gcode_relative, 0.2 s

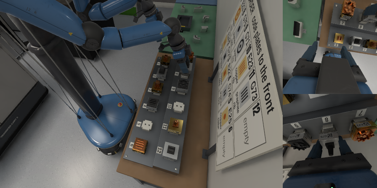R 604 134 118, 42 3 -91, -8 100 -1, 53. L 424 282 169, 42 3 -90, 7 -100 0, 80. Base. Camera 622 -439 685, -25 50 -83, 93 36 -7

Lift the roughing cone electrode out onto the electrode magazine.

T1 G91 G1 X-0.6 Y-0.4 Z-8.5 A0.0 B0.0 C0.0 S42.7
